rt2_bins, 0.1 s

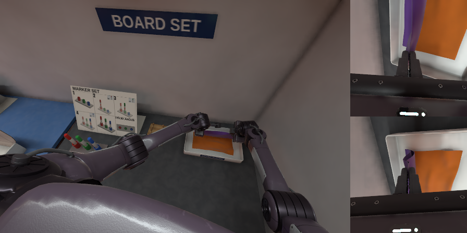R 679 -124 899, 40 8 -91, -90 -18 -40, 3. L 638 78 900, 40 8 -91, -89 -18 -41, 2. Base. Camera 128 28 1650, 57 23 -79, 37 -93 0

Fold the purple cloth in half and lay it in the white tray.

0 119 126 121 128 128 128 255 120 126 121 128 128 128 255 128 128 128
